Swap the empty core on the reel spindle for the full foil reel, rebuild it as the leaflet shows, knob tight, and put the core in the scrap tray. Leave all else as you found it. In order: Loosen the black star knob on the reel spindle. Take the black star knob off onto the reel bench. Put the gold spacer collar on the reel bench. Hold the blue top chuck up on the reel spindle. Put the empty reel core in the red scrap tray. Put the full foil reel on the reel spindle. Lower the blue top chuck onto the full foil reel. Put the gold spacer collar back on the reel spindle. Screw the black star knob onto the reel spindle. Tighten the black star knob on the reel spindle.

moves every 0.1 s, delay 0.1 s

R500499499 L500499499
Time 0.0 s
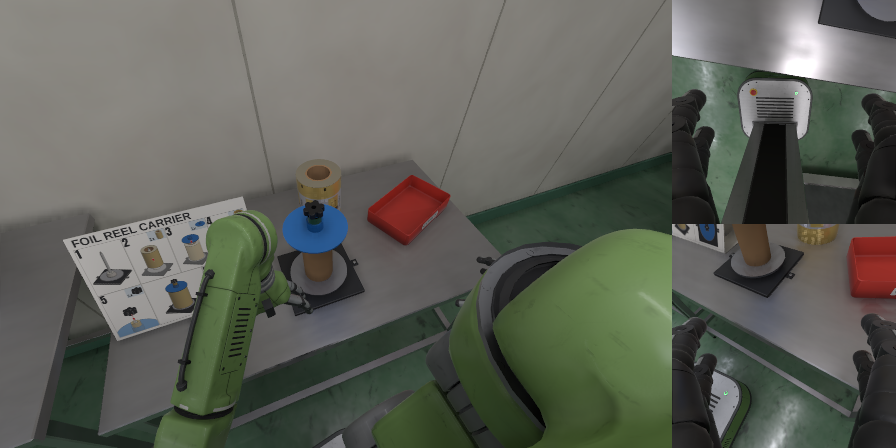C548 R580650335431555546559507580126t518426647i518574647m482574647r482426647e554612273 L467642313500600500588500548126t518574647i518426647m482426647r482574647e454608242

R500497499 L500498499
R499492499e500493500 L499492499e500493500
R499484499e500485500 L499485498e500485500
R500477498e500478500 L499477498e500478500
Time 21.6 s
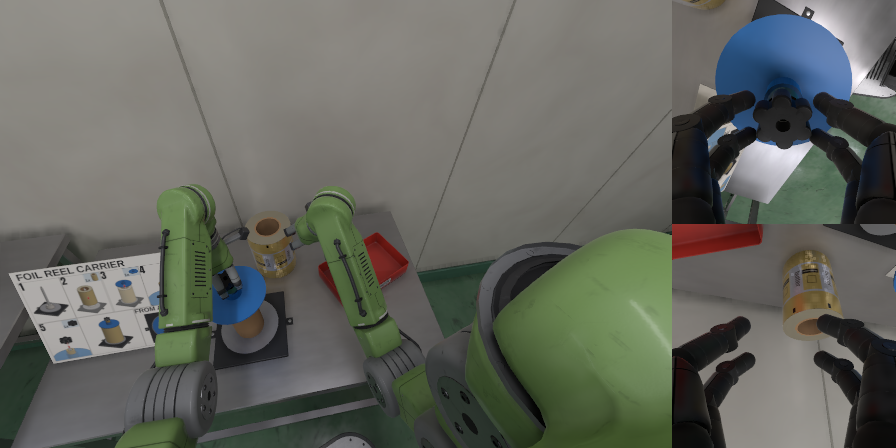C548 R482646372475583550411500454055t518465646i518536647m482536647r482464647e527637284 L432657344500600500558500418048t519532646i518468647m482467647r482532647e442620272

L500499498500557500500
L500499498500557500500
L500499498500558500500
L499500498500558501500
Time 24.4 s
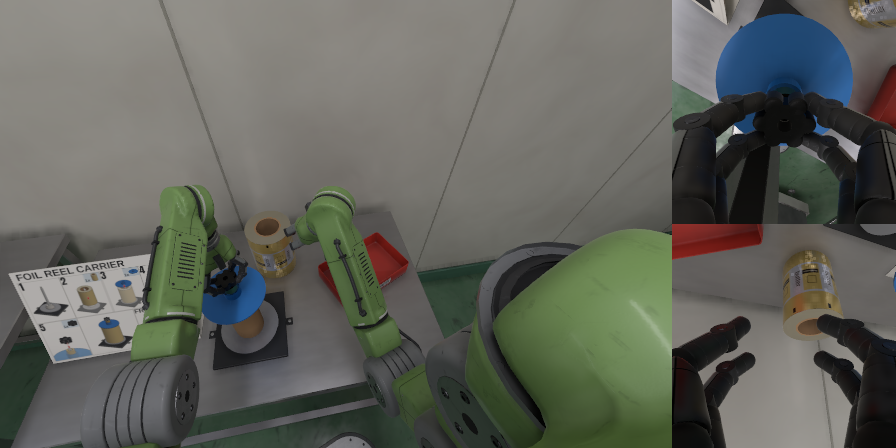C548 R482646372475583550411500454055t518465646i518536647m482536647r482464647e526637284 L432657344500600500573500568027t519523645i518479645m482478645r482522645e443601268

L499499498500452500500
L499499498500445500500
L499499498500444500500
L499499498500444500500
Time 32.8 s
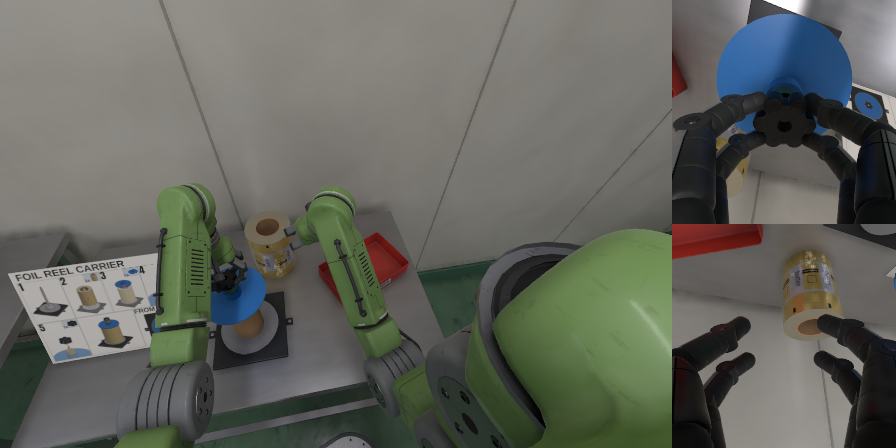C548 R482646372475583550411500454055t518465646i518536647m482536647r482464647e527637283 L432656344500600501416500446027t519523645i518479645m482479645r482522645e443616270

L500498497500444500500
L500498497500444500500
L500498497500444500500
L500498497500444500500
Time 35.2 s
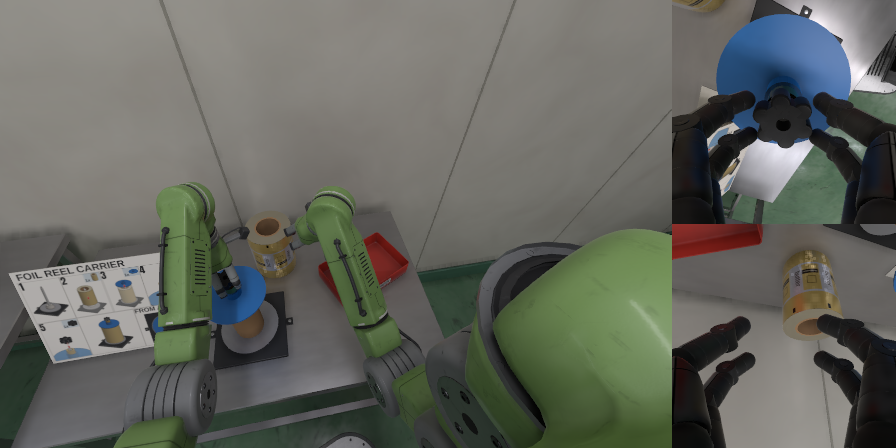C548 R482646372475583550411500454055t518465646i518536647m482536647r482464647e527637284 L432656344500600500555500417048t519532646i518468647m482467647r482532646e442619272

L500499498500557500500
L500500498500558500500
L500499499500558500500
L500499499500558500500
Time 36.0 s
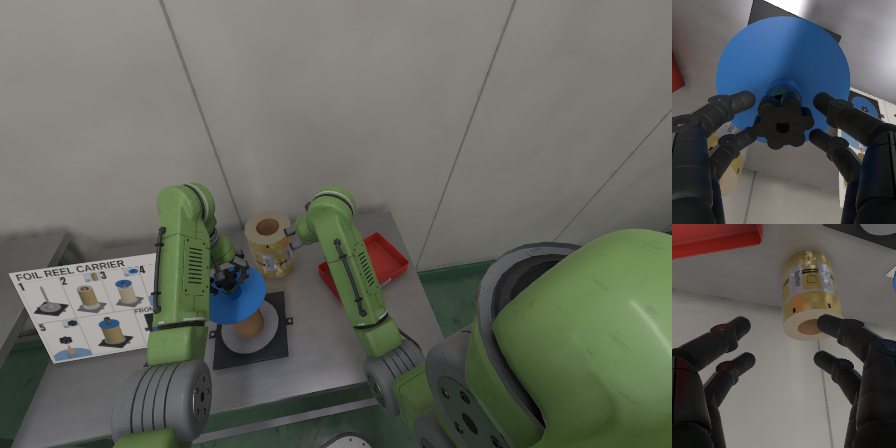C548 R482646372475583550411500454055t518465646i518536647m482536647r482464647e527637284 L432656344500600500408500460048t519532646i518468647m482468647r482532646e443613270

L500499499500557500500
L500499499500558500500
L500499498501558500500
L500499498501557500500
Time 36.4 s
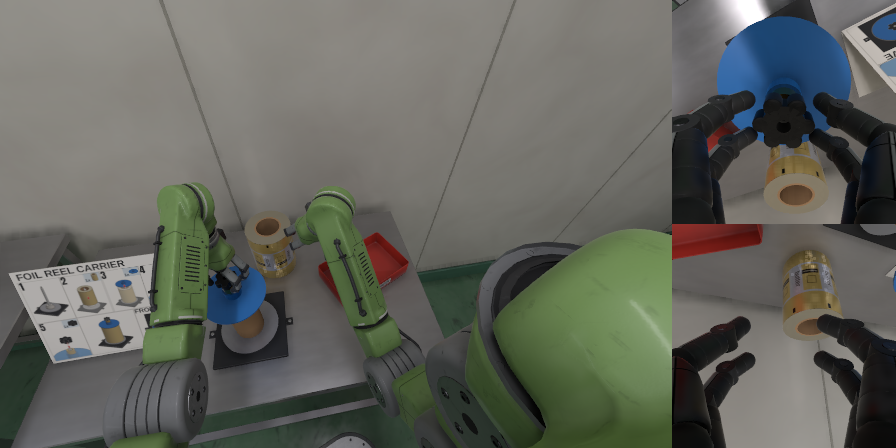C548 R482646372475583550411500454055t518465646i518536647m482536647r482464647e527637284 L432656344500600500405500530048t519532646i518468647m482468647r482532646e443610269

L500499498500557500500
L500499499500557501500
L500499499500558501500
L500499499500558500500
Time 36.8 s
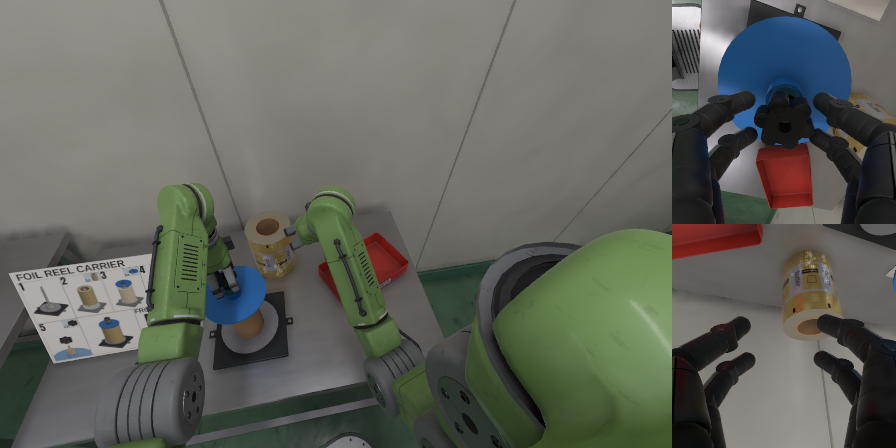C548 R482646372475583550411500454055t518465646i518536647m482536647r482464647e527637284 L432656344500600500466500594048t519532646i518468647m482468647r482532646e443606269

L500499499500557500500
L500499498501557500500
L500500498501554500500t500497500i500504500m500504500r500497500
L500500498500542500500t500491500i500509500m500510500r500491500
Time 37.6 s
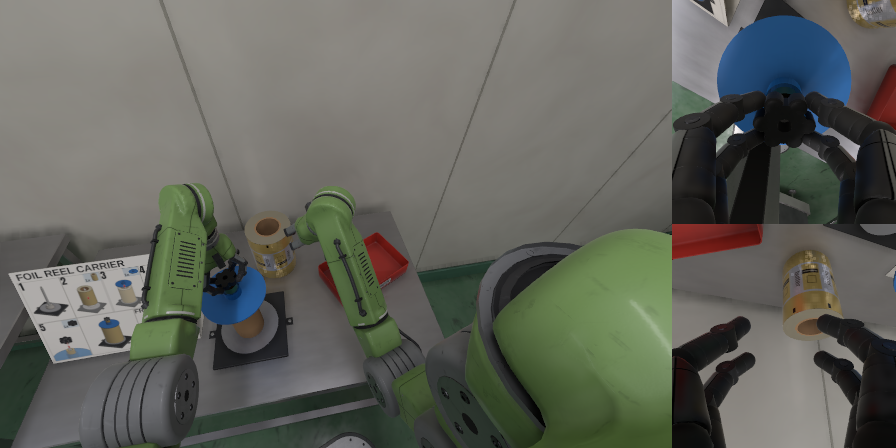C548 R482646372475583550411500454055t518465646i518536647m482536647r482464647e527637284 L432656344500600500574500567031t519525646i518478646m482476646r482523646e443600268

L500499498500499500500t499476489i500532484m500534483r500466484
L500498498500498500500t499474488i500535481m500537480r500464481
L500498498500495500500t499474488i500535481m500538480r500464481
L500498498500487500500
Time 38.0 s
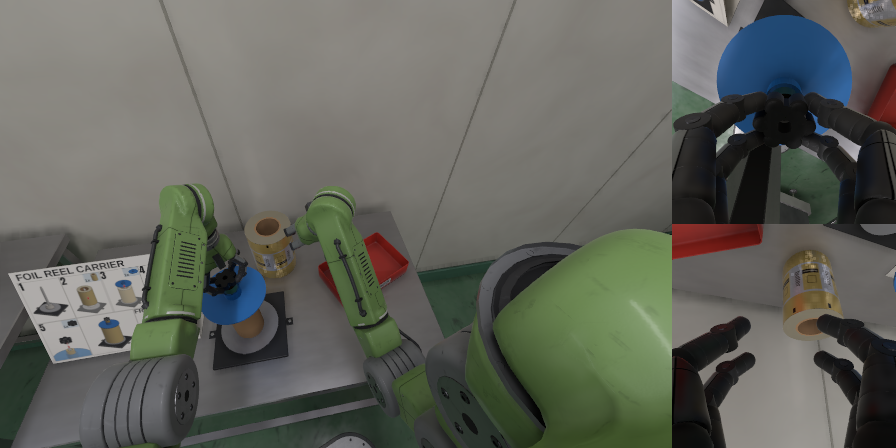C548 R482646372475583550411500454055t518465646i518536647m482536647r482464647e527637284 L432656344500600500573500568027t519523645i518479645m482478645r482521645e443600267

L500498498501475500500i500534482m500538480r500465482
L500497498501461500500t500475489i500532484m500536482r500467484
L500497498500451500500t500479491i500528487m500532485r500471487
L500497498500446500500t500480492i500526488m500530486r500473488
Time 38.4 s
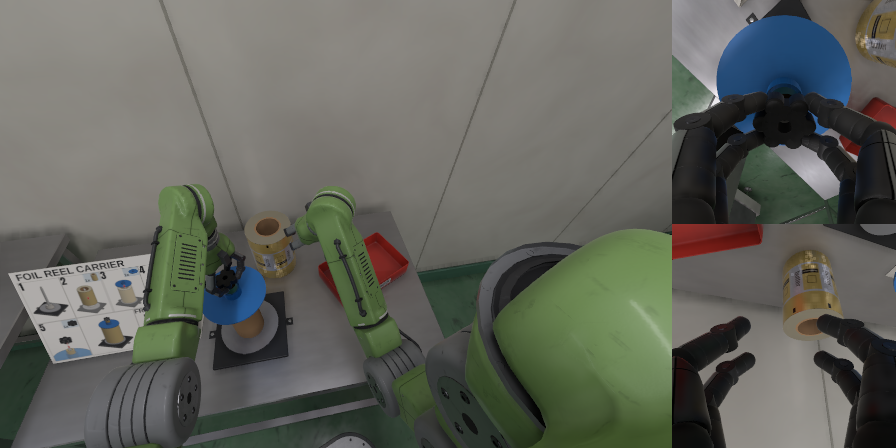C548 R482646372475583550411500454055t518465646i518536647m482536647r482464647e527637284 L432656344500600501548499588027t519523645i518480645m482478645r482521645e443603267

L500497498500445500500t499477490i500530485m500534483r500469485
L500497498500445500500t499474488i500534482m500538480r500465482
L499497498500445500500t500473487m500538479r500464481
L499497498500445500500
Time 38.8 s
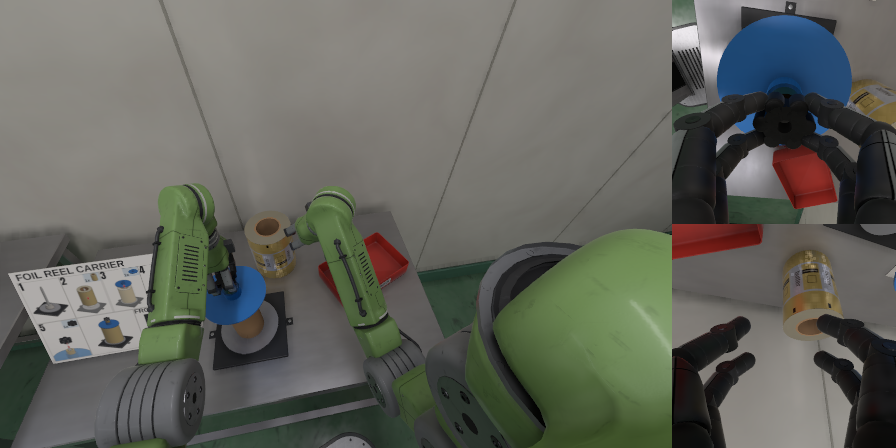C548 R482646372475583550411500454055t518465646i518536647m482536647r482464647e527637284 L432656344500600500464500593027t518523645i518480645m482478645r482521645e443606268

L499497498500445500500i500534482
L499497498500445500500i500535482
L499496498500445500500
L499496498500445500500
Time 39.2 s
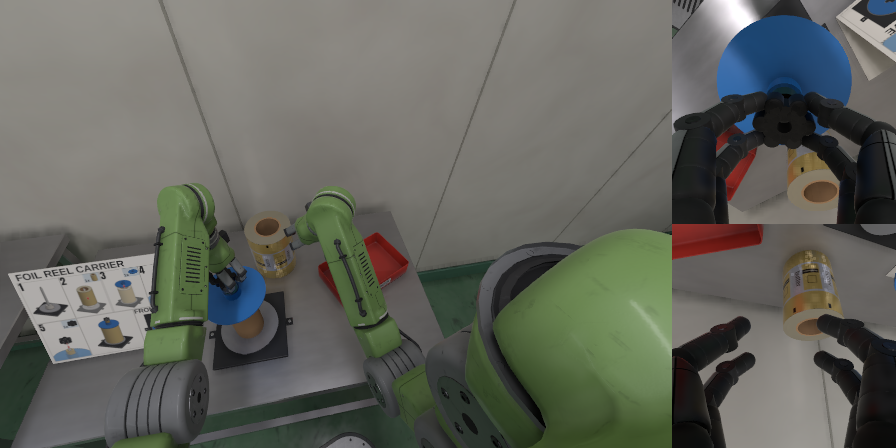C548 R482646372475583550411500454055t518465646i518536647m482536647r482464647e527637284 L432656344500600500413500549027t519523645i518479645m482478645r482521645e443610269

L499496498500445500500
L499496498500445500500
L499496498500444500500
L499496497501444500500
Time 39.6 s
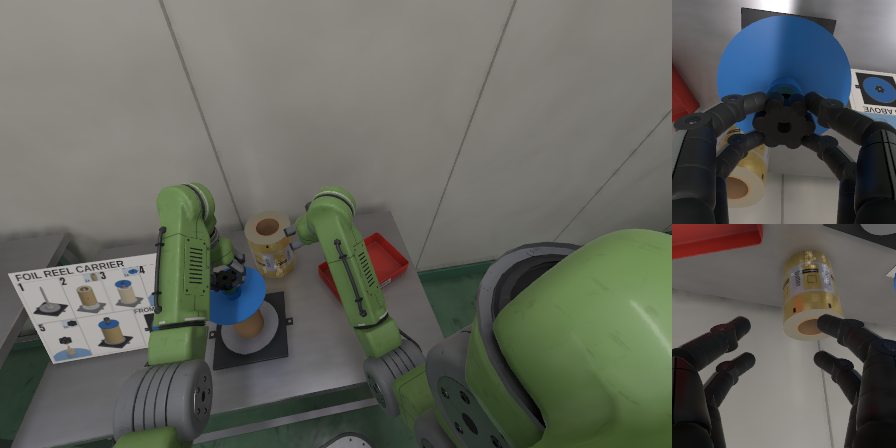C548 R482646372475583550411500454055t518465646i518536647m482536647r482464647e527637283 L432656344500600500407500464027t519523645i518479645m482477645r482521645e443614270

Re499501502 L499496497501445500500e499502502
L500496498500445500500e499498503
L500496498500445500500e499497503
L500495497500445500500e499497503
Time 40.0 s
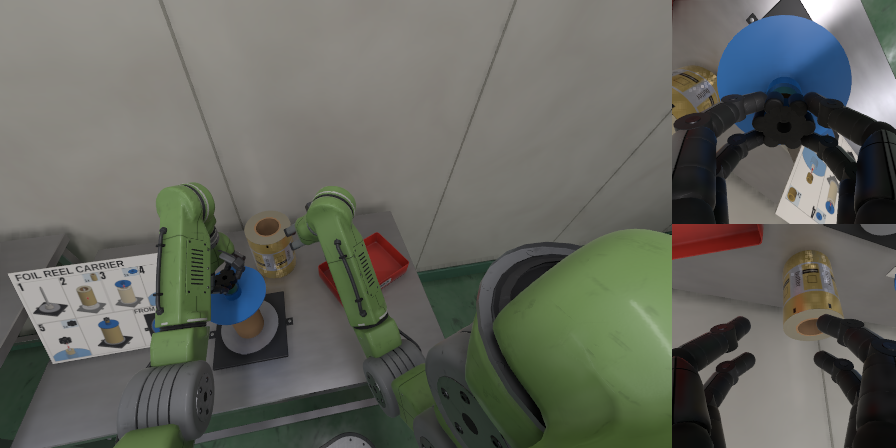C548 R482646372475583550411500454055t518465646i518536647m482536647r482464647e527638284 L432655344500600500459500409027t519523645i518479645m482477645r482521645e443616270

Re499500502 L500495497500445500500e499496502
L500498498500445500500e499499502
L500500499500445500500
L500500499500445499500
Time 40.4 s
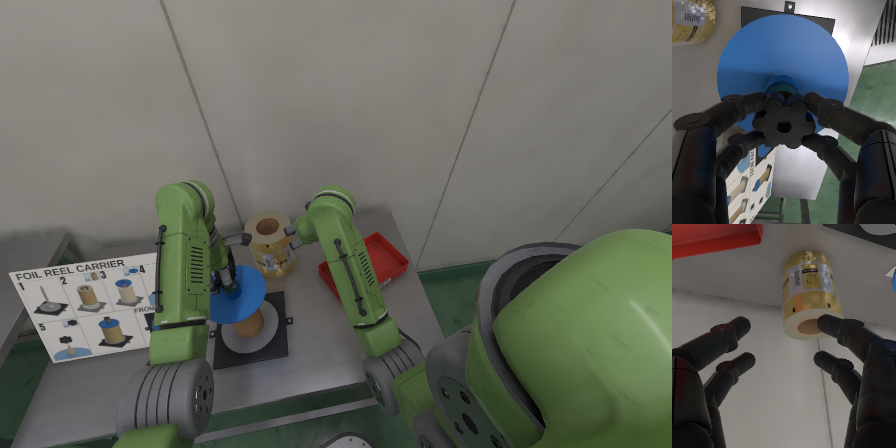C548 R482645372475583550411500454055t518465646i518536647m482536647r482464647e526638285 L432654344500600500536500407027t519523645i518479645m482478645r482521645e443615271

L499499499500446499500
L499499499500446500500
L500498498500452500500
L501499498501471500500
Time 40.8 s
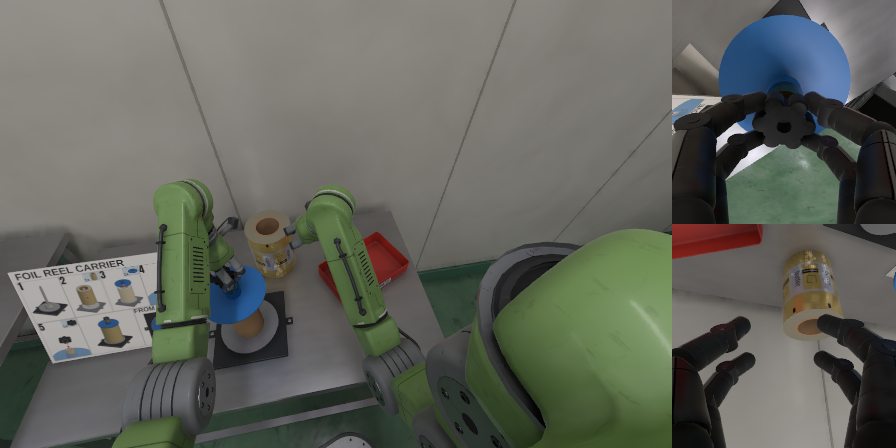C548 R482646372475583550411500454055t518465646i518536647m482536647r482464647e526638284 L432654344500600500591500458027t519523645i518479645m482478645r482521645e442618272

hold
L500499498500499500500t499475489i501534482m501538480r501465482
Lt499481492i501526488m501530486r501474488
Lt499483493i501524490m501527488r501476490
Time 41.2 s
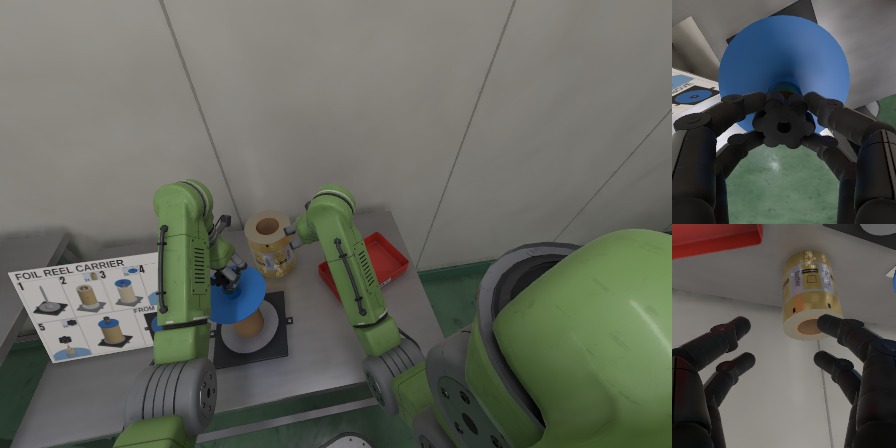C548 R482645372475583550411500454055t518465646i518536647m482536647r482464647e526638285 L432654344500600500596500473027t519523645i518479645m482477645r482521645e442619272

Lm501527488r501476490
Li501523490m501527488r501476490
R493499494500499500500 L500494498
R484500487501497500500 L499488496501500501500
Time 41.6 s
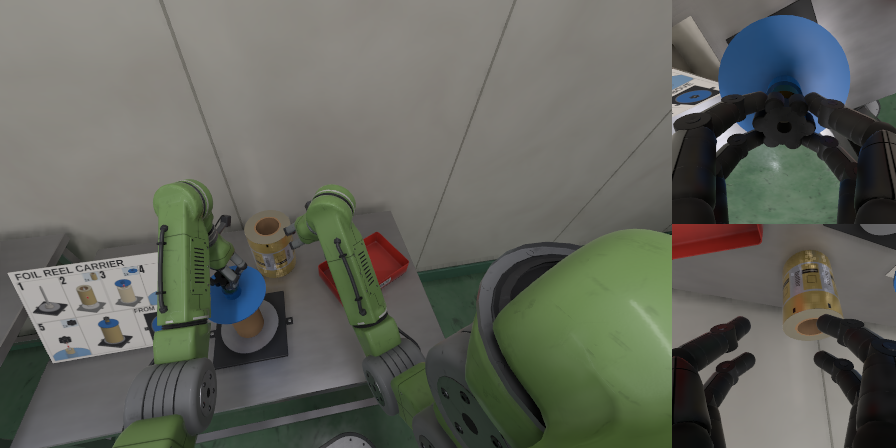C548 R482645372475583550411500454055t518465646i518536647m482536647r482464647e526638285 L432654344500600500596500473028t519523645i518479645m482477645r482521645e442619272

R472500478501495500500 L493490489505504503500
R463501471501493501500 L487499478509508505500
R457500467500493501500e495495490 L478510465515513507500t500481493i501524489m501529487r501475489
R455501466500492501500e494493489 L471515456519516510500t500478491i501529486m501533484r501471486
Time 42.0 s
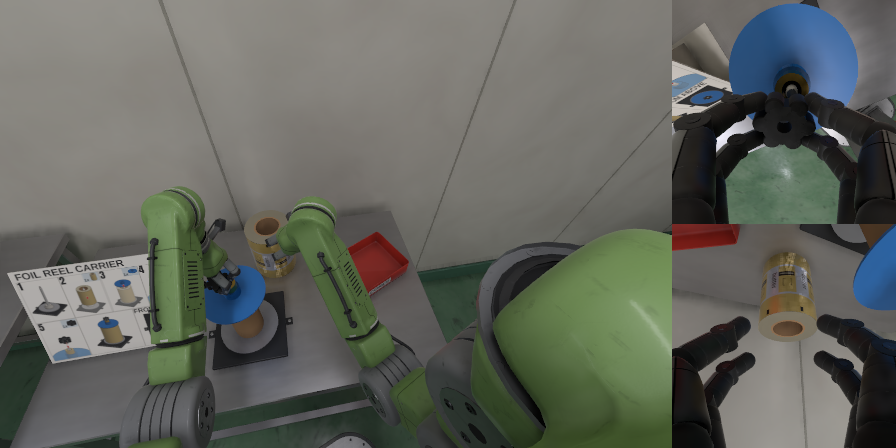C548 R469646363470582548415500448055t518465646i518536647m482536647r482464647e525638281 L428652339496599510594507466028t519523645i518479645m482477645r482521645e442622266

R454501465501492501500e491496493 L467518450519519512500t500475489i501533484m501537481r501467483e503545425
R455502466501492501500 L466519449516519513500t499473488i501535482m501539479r501464481
R456500468501492501500 L467525455512520513500
R459502469500492501500 L468535462508520513500
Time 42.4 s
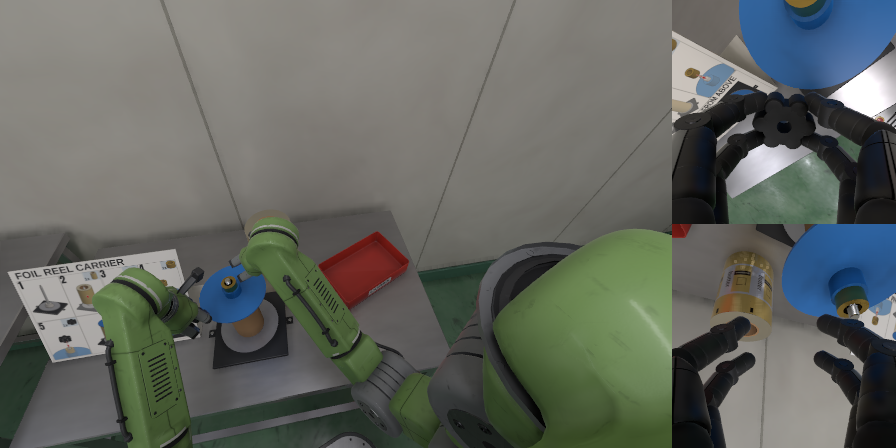C548 R453646352466582546420501440055t518465646i518536647m482536647r482464647e522636279 L416657323487593534581530450027t519523645i518480645m482477645r482521645e444639238

R465502475500494501500 L471546476504520512500
R474501481500495501500 L475553489500519510500
R486501489 L478558498494519508500
R495499495 L479559502487519505500
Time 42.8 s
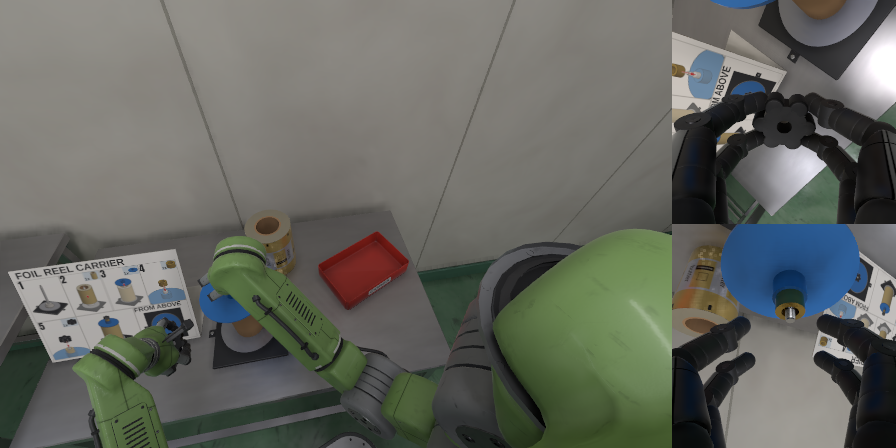C548 R437647341461581544426501433055t518465646i518536647m482536647r482464647e517635278 L403678313485588545556545430027t518523645i518480645m482477645r482521645e449645221

L479558503482519503500
R501499500 L479557503480519501500
L480555502479519498500
L481551502478518496500
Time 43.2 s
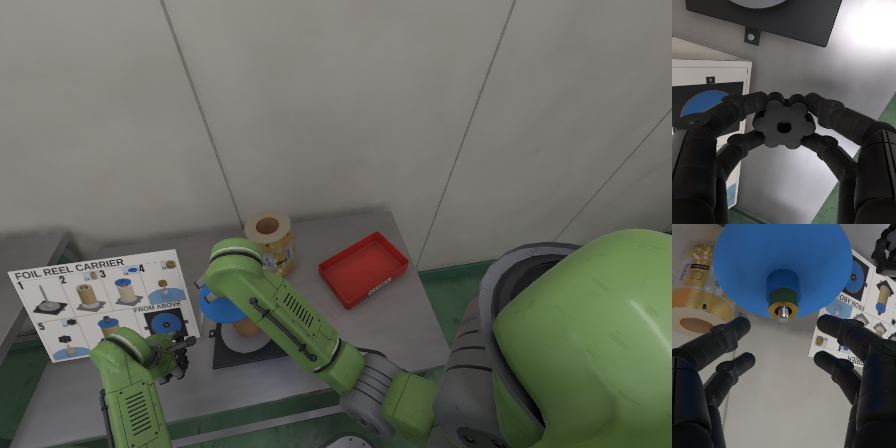C548 R436647340461581543426500432055t518465646i518536647m482536647r482464647e517635277 L394703313492597525533526409027t518523645i518480645m482477645r482521645e442645230

L485540502481515496500
L490528501486511498500
L495514500492506499500
L499504499
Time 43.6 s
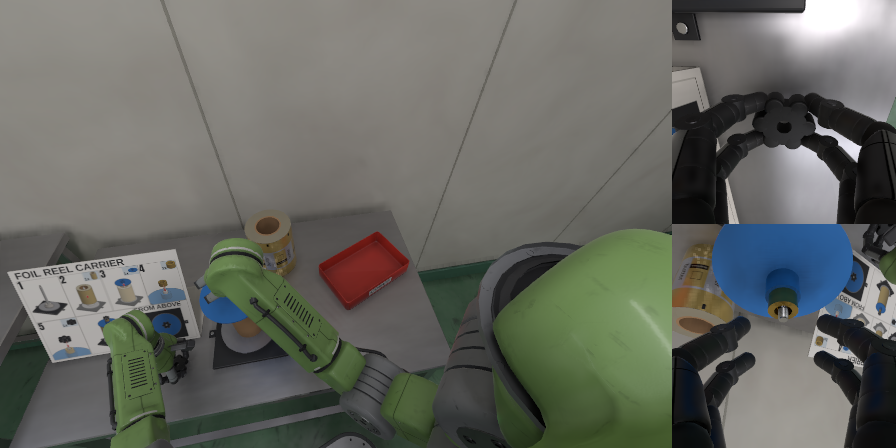C548 R436647340461581543426500432055t518465646i518536647m482536647r482464647e517635277 L389719313500600501515501401027t518523645i518480645m482477645r482521645e431639247

Lt500474489i500534483m500538480r500466483
Lt500480492i500525489m500530486r500474488
Lt500482494i500523491m500527488r500476490
hold
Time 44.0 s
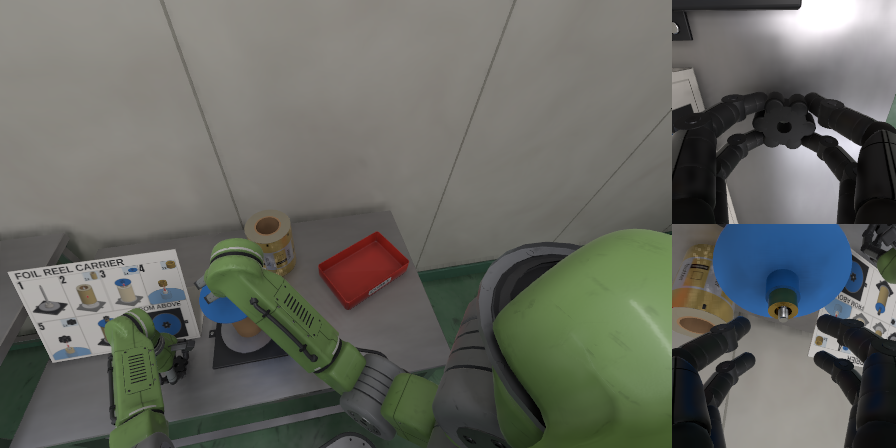C548 R436647340461581543426500432055t518465646i518536647m482536647r482464647e517635277 L388719313500600500514500401028t519523645i518479645m482477645r482521645e429638250

L501500501
R501500500
hold
L502499500
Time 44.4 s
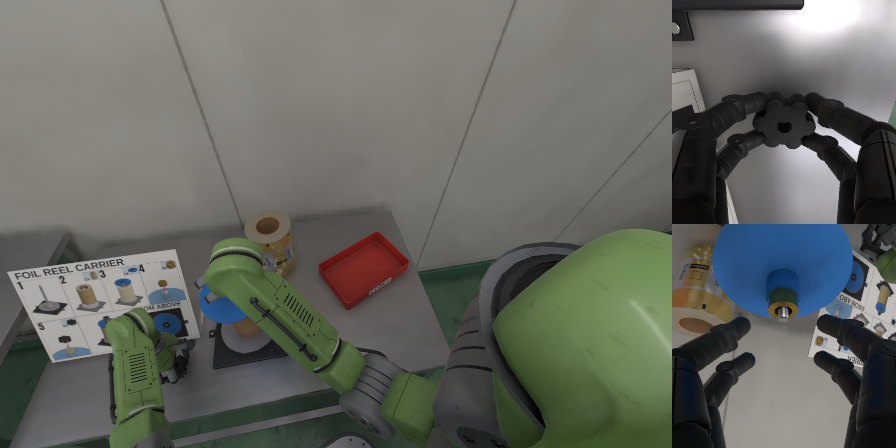C548 R436647340461581543426500432055t518465646i518536647m482536647r482464647e517635277 L389720313500600500514500401028t519523645i518479645m482477645r482521645e429638250

hold
hold
R497508504i500499500m500499500r500501500 L500503499
R493517509 L500507499
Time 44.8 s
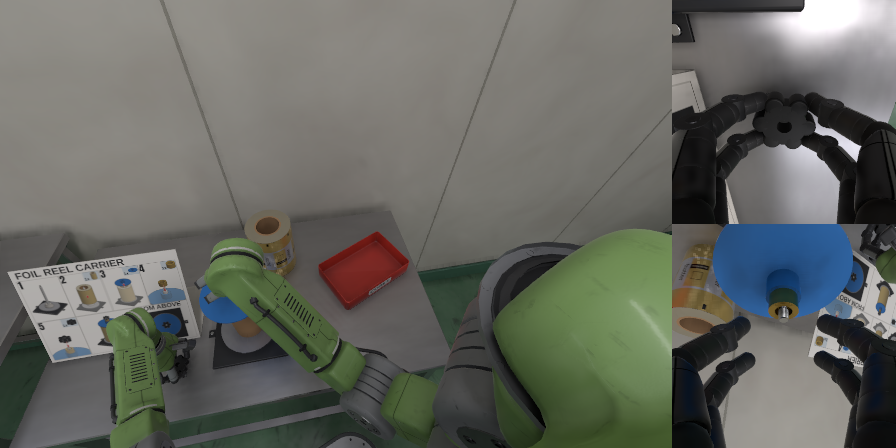C548 R436647340461581543426500432055t518465646i518536647m482536647r482464647e517635277 L389720313500600500514500401028t519523645i518479645m482477645r482521645e429638250

R491521511 L501510499
R491520511500500500500t500502500i500497500m500497500r500503500 L500509500
R492518509t500508500i500492500m500492500r500508500 L501509499
R494515507t500512500i500488500m500488500r500512500 L501507500t500486495i500518493m500521492r500482493
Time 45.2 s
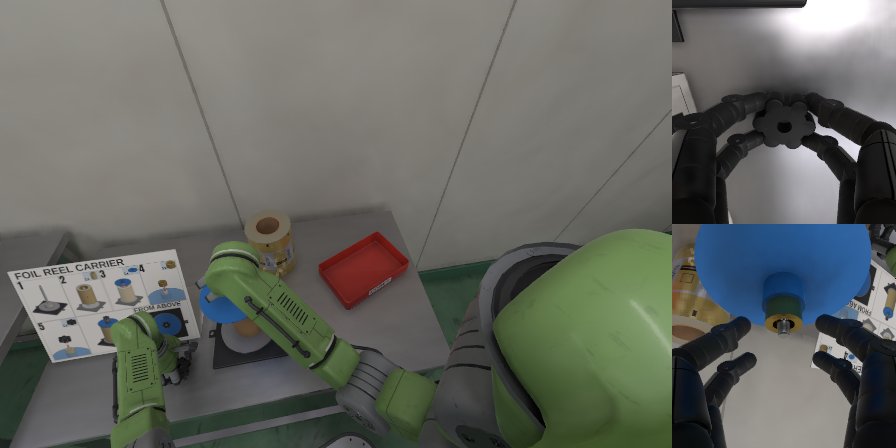C548 R432656345461582543426500432052t518466646i518534647m482534647r482466647e515636278 L389724313500600500514500401028t519523645i518479645m482477645r482521645e429638251

R497508504t500512500i500488500m500488500r500512500 L501504500t500495499i500506498m500508498r500493498
Rt500508500 Lt500501500i500499500m500499500r500501500
Rt500503499i500494498m500494498r500506498 Lt500501500i500499500m500499500
Rt500506498i500489496m500491497r500509497 L501501499t500502500i500499500m500499500r500501500
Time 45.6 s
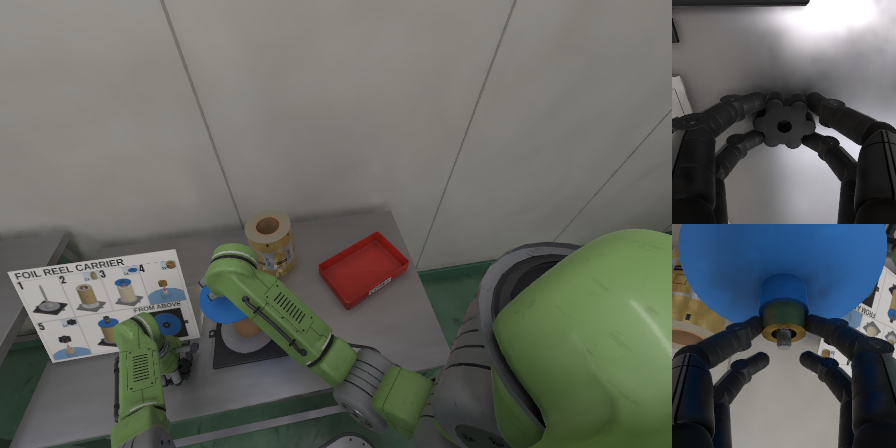C548 R431659347461581543426500432031t518477647i518524647m482521647r482479647e514637279 L389726313500600500514500401031t519525646i518478645m482475646r482523645e428638252

Rt500508497i500486495m500489496r500511496 Lt500502500i500498500m500498500r500502500
Rt500509497m500492497r500508497 L501500499t500506500i500493500m500494500r500507500
R501499499t500511497i500486496m500494498r500506498 Lt500506501i500491501m500492501r500508501
Lm500494501
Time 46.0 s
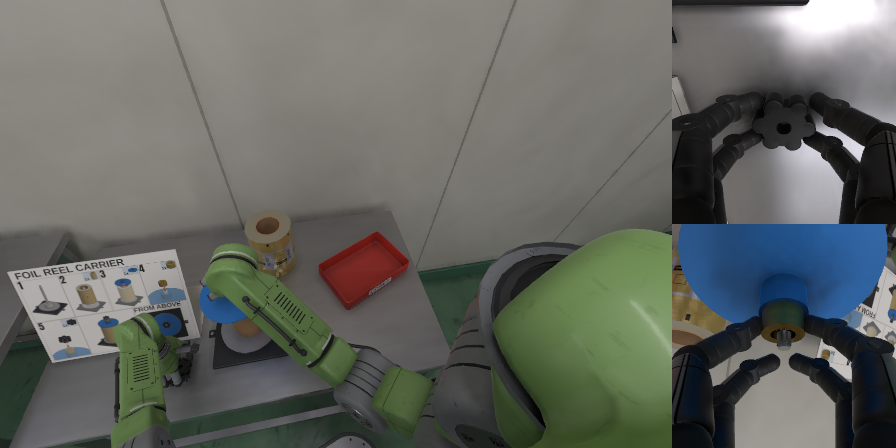C548 R431659347461581543426500432029t518477646i518522646m482511643r482489643e515637279 L389726313500600500514500401040t519530646i518473645m482471646r482527645e428638252

Lr500504501
Rt500510497i500485496
hold
Li500499500
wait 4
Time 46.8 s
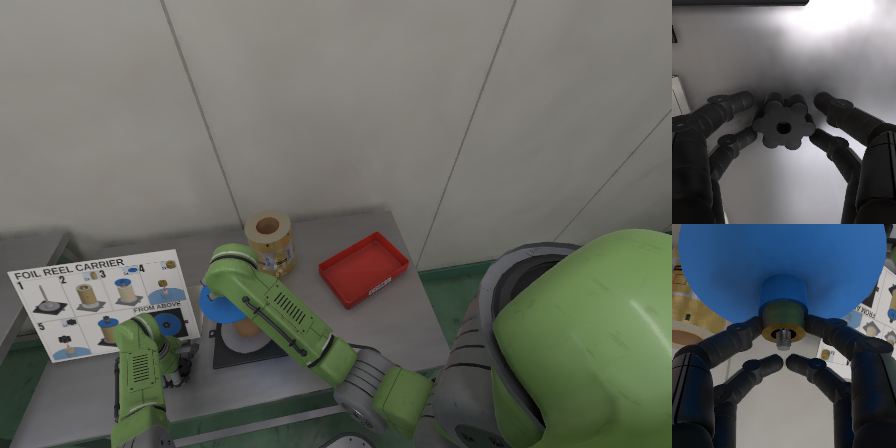C548 R431659346461581543426500432028t518478646i518523647m482509642r482491642e515637279 L389726313500600500514500401049t519532647i518467646m482467647r482532646e428638252

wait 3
R501499499 L501499499
hold
hold
R501488499 L501487499
R501477499 L502473499500501500500t499503500i500498500m500498500r500503500
R502469498 L504460500502505502500t499507500i500494500m500494500r500507500
R505471498 L506452501503510504500t500506500r500506500
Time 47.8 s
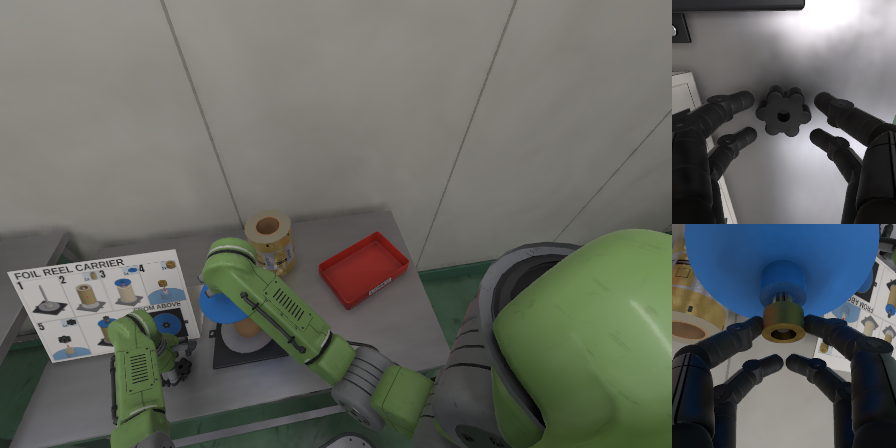C548 R431653346461581543426500432028t518478646i518523647m482509642r482491642e514636280 L389719313500600501513501401051t518534647i518466646m482466647r482534646e430638249

R518482495500501500500 L510443503505516505500
R534498493500503500500 L513436506506521507500
R550512489500505500500 L515433506507524508500
R558519488500506500500 L515432506507525508500
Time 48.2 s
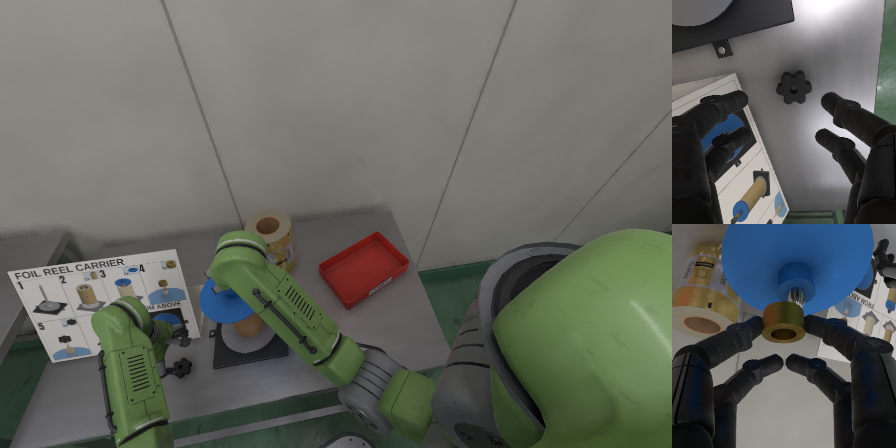C548 R440649344462581544425500434028t518478646i518523647m482509642r482491642e517635279 L393696315492599510488509401061t519539647i518462646m482462647r482539646e436640243

R559528487500506500500 L514433506507524507500
R555536488500506499500 L514433507508525507500
R547546490500506499500 L515434507508525508500
R539553492500507500500 L518436509508526509500
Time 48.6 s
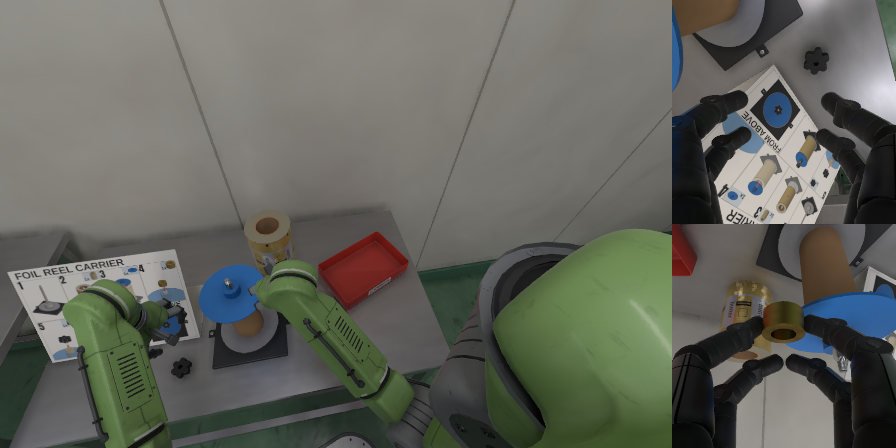C548 R462661340466581547419500441028t518478646i518523647m482509642r482491642e535640266 L398668318487596525454517413061t519539647i518462646m482461647r482539646e438639240

R531559493500507500500 L526441514508527510500
R524561493500506500500 L535451519508528512500
R520564494500506500500 L545473524507526513500
R519564495500506500500 L552494528506523513500
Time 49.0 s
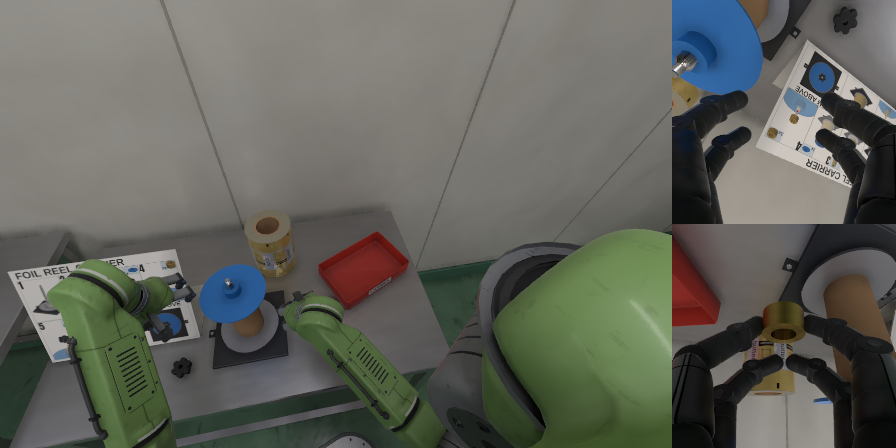C548 R474685337470582549415500448028t518478646i518523647m482509642r482491642e548642254 L409646325485590541423515438061t519539647i518462646m482461647r482539646e440635241

R518562496501505500500 L552509528506520513500
R515556496501505500500 L547514525506518512500
R512543496501504500500 L537515519505514510500
R508530496500503500500 L525512512504510507500
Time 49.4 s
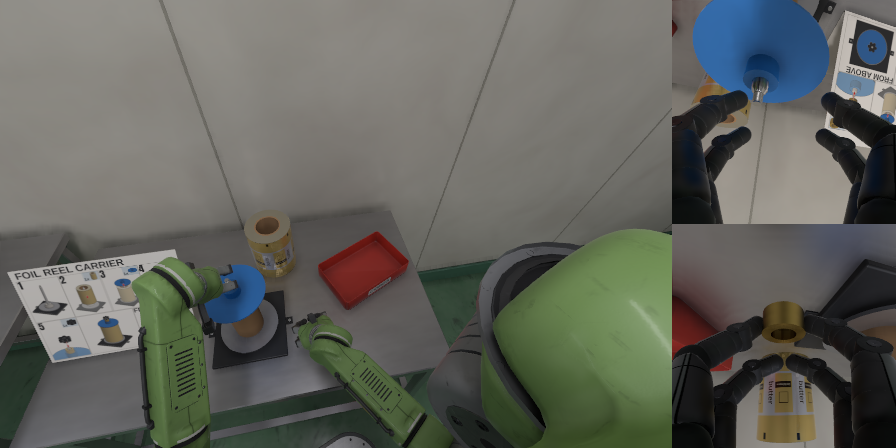C548 R481710336474581552411500455028t518478646i518523647m482509642r482491642e551644250 L429650336482584552407503463061t519539647i518462646m482461647r482539646e447638240

R504515498 L513506506
R500505498
L500500499
hold
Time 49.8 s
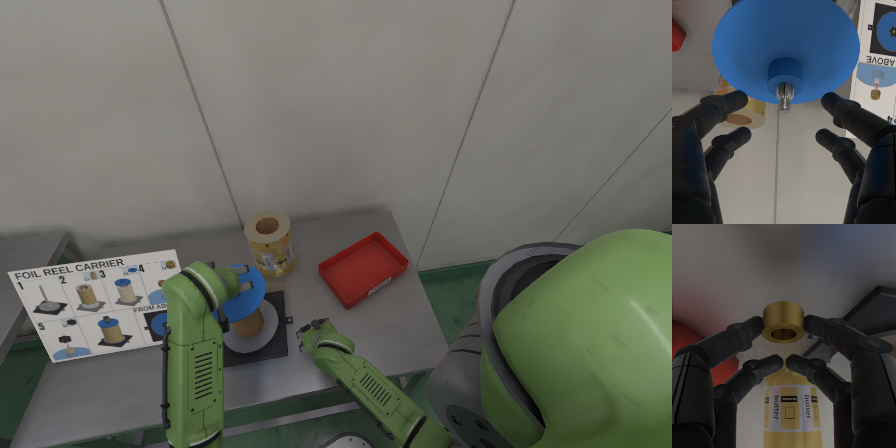C548 R483716335475581552410500456028t518478646i518523647m482509642r482491642e551644250 L434652339482582555405500469061t519539647i518462646m482461647r482539646e449639238

hold
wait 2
L499499498
hold
hold
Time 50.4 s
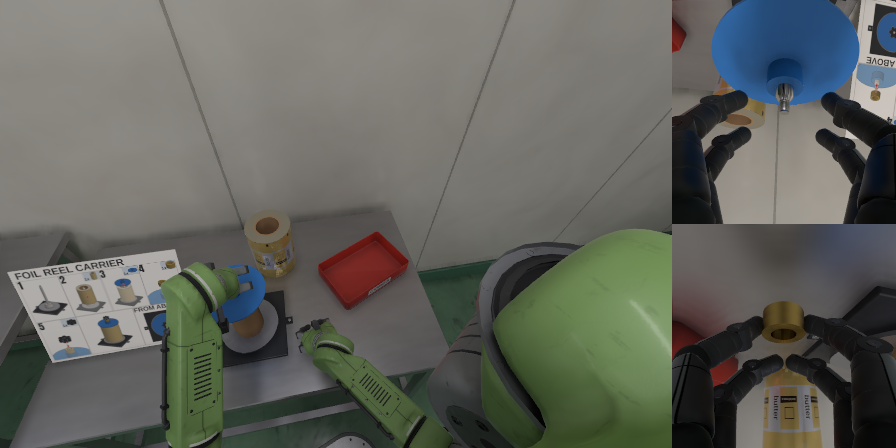C548 R482716335475581552410500456028t518478646i518523647m482509642r482491642e551644250 L434652339482582555405500469061t519539647i518462646m482461647r482539646e449640238

R500499500
hold
R500502499 L499504503
R500507498 L498513508
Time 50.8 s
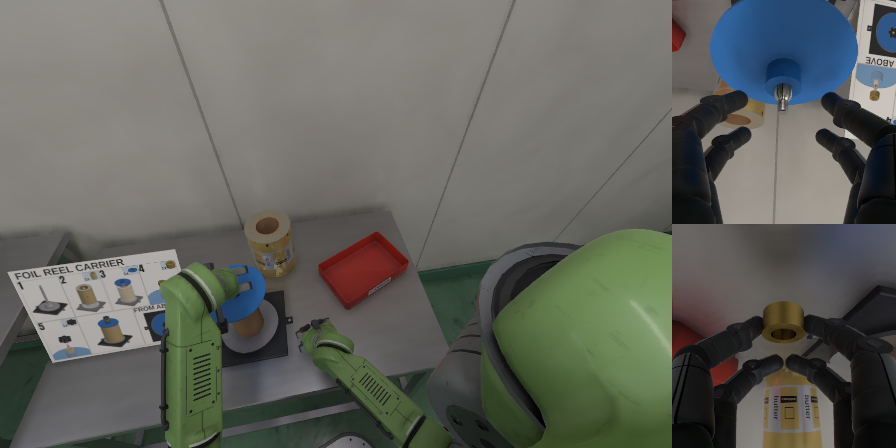C548 R482716336475582552410500456028t518478646i518523647m482509642r482491642e551644250 L434652339482582555405500469061t519539647i518462646m482461647r482539646e449640238

R500511499 L496520513
R500511500 L496521514
R500511499 L496519513501501500500t500494500i500506500m500506500r500494500
R500511498 L496517511t500489500i500511500m500511500r500489500
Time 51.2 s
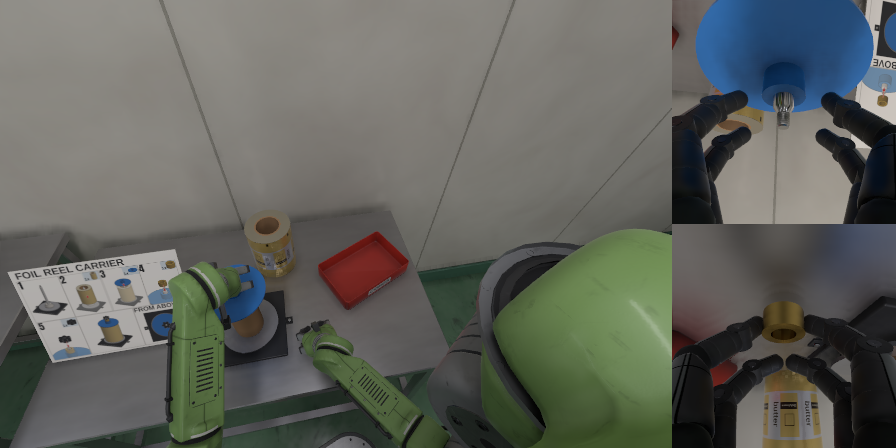C548 R482720336475581552410500456028t518478646i518523647m482509642r482491642e550645251 L432659344482582555405500468061t519539647i518462646m482461647r482539646e448640240

R500509498t500505498i500493498 L497512507t500488500i500512500m500512500r500488500
Rt500501500i500499500 Lt500488500i500512500m500513500r500488500
Rt500499500i500501500m500501500r500499500 L500501499t500498499i500505500m500505499r500495500
Rt500499500i500502500m500502500r500498500 Lt500488496i500516495m500515495r500485495
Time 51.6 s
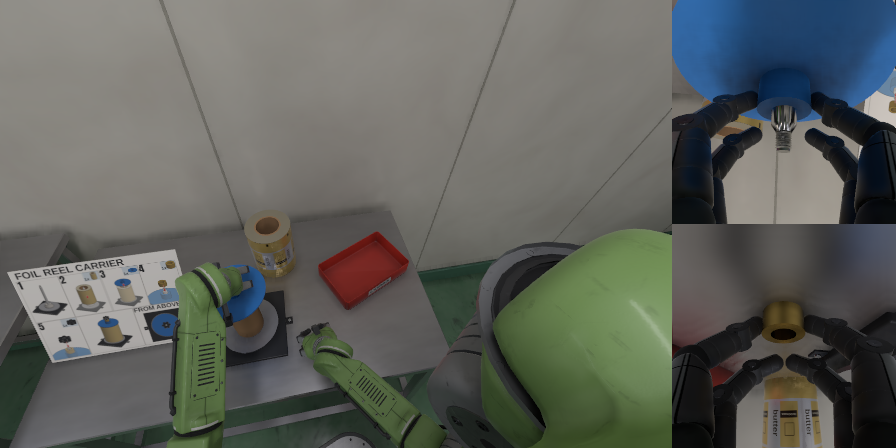C548 R482723335475581552410500456030t518477647i518523647m482509642r482491642e549645252 L431664348482581555405500469039t519527647i518472647m482474647r482526646e448641241

Rt500498499m500503500r500497500 Lt500477490i500533486m500529486r500472487
Rt500497500i500502500m500504501r500496501 Lt500468486i500543478m500537480r500464480
Rt500492500i500507500m500514503r500486503 Lt500470486m500525485r500475486
Rt500495500i500506499m500516503r500484503 Lt500467485i500545477m500520489r500479489
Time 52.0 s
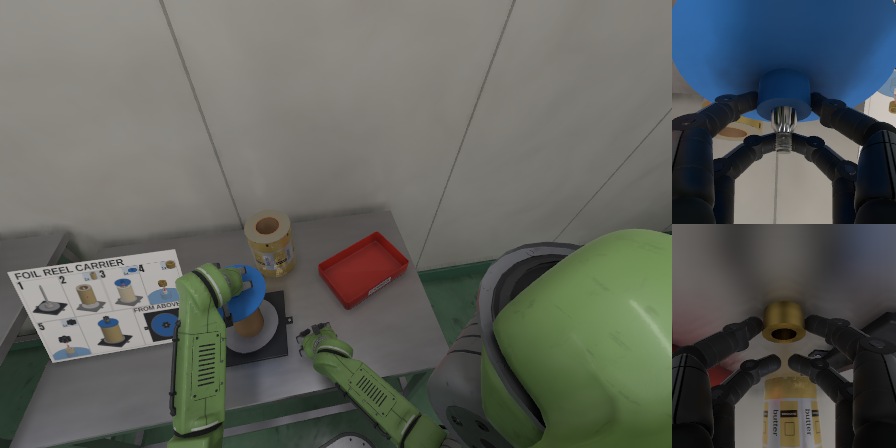C548 R482723335475582552410500456035t518475646i518525647m482511642r482489642e549645252 L431665348482581555405500469035t519525646i518474646m482495638r482506639e448641241

Ri500504500m500514503r500486503
Ri500501500m500509502r500491502
hold
hold
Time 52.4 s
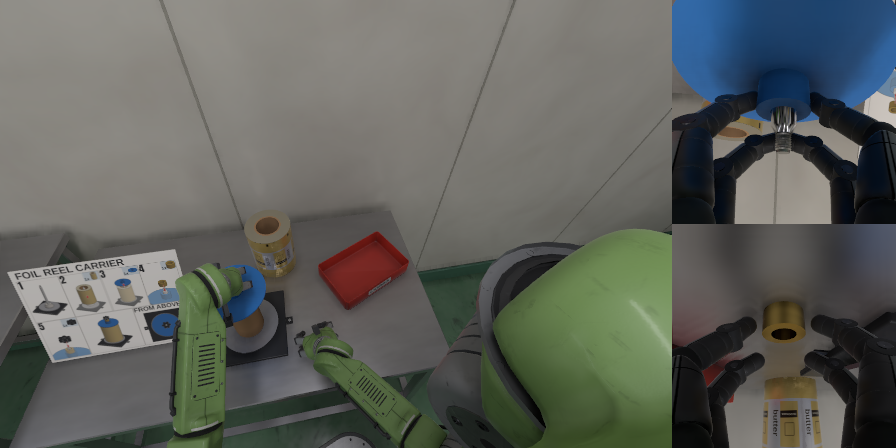C548 R482723335475582552410500456045t518470646i518531647m482528646r482472646e549645252 L431665348482581555405500469035t519525646i518474646m482495639r482505640e448641241

hold
Rm500501500r500499500
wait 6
Rt500494500i500505500m500506500r500494500 L500489499
Rt500488500i500511500m500512500r500488500 L500479499
Rt500484500i500516500m500516500r500484500 L501471499
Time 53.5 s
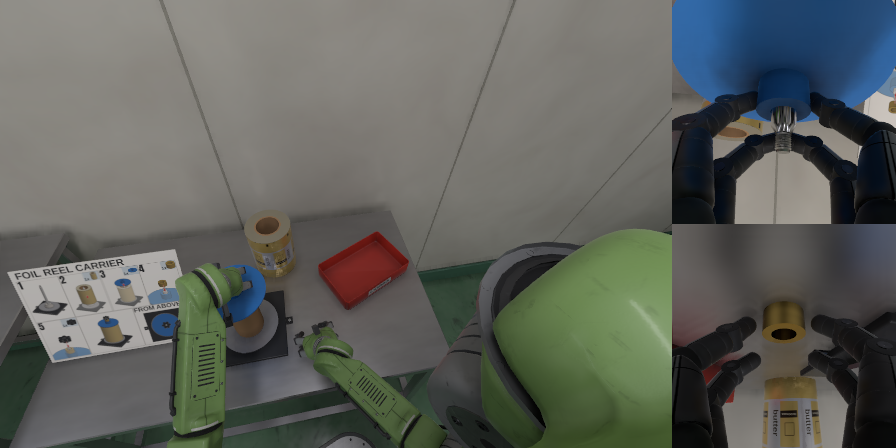C548 R482723335475582552410500456047t518468646i518532647m482531647r482469647e549645251 L431664347482582555405500469035t519525646i518474646m482495639r482505640e448641241

Rt500483500i500518500m500518500r500482500 L501469498
Rt500483500i500518500m500518500r500482500 L501468498
Rt500487500i500514499m500514499r500486499 L500468499
L500469499
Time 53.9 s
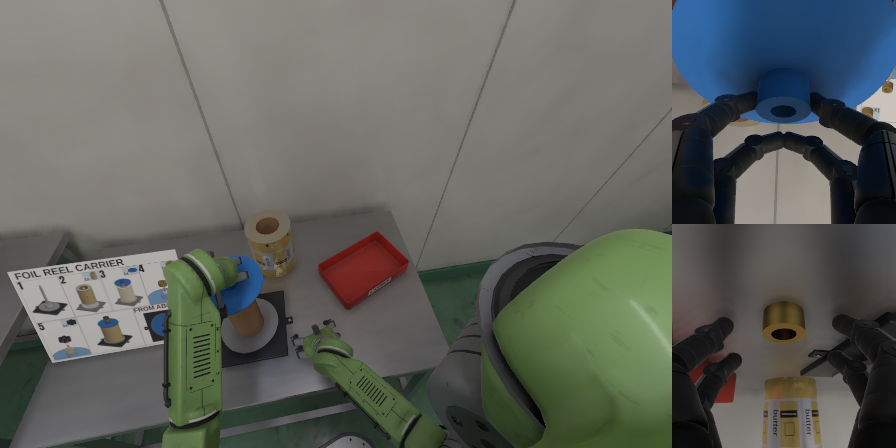C548 R482723335475582552410500456089t518447647i518552647m482552647r482448647e549645251 L431652347482581556405500469035t519525646i518474646m482495639r482505640e448638245

R501498499m500504500r500496500 L499470499
R503490494 L496472496500499500500
R505481488 L491477491500497500500
R500469485500498500500 L479485482500494500500
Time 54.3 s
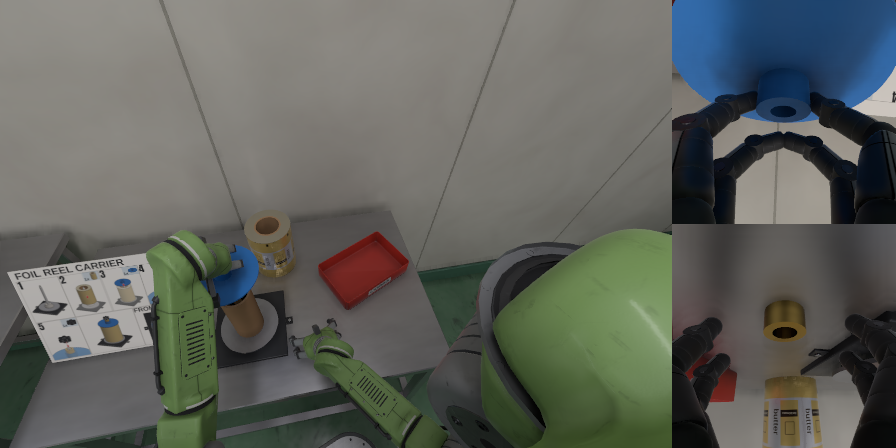C548 R483722335475582552410500456104t518440647i518560646m482560647r482440647e550645251 L430640347482581556405500469035t519525646i518474646m482495639r482505640e447634249

R492461487500496500500 L467494474499492500500
R478454494501493500500 L459498468499491500500
R466451501500491500500 L457499467500490500500
R458449505500489500500 L456500467500489500500
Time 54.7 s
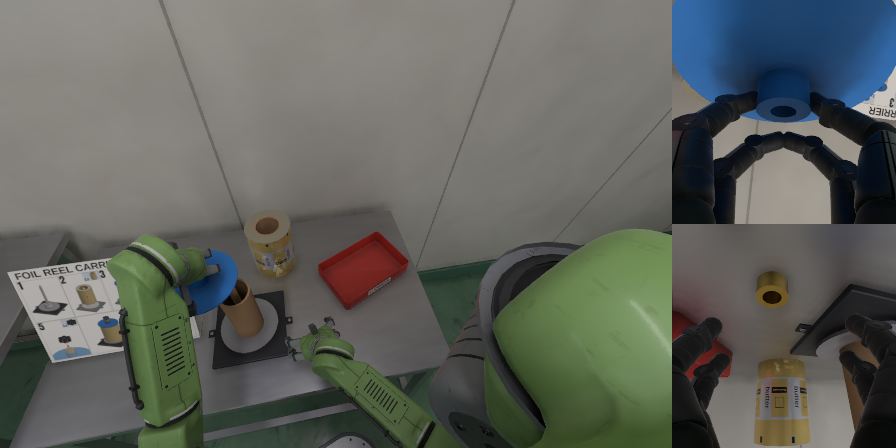C548 R480707330472581551412500452104t518440647i518560646m482561647r482439647e554642249 L418637338477581553408500460035t519525646i518474646m482495639r482505640e444634246

R457448505500489500500 L456500467500489500500
R458448504500489500500e473505523 L457500467499489501500e496501491
R459448504500489500500 L458499467499490501500e493501488
R460448504499489500500 L460499468500490501500
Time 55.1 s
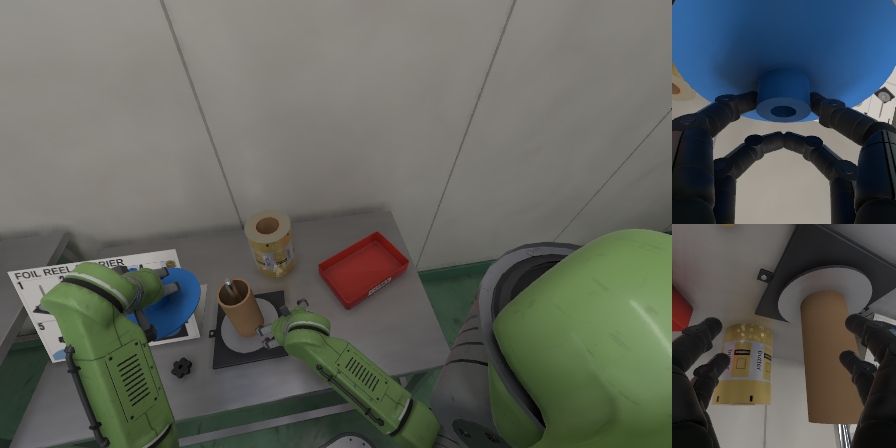C548 R463686332465581547421500439104t518440647i518560646m482561647r482439647e547643257 L400637325469581549415501447034t519525646i518474646m482495639r482505640e442635239

R461451505499489500500 L462498470500490500500
R463468508500491500500 L470500475499492500500
R465488512500493500500 L478499483500495500500
R471508515 L489499491500497501500
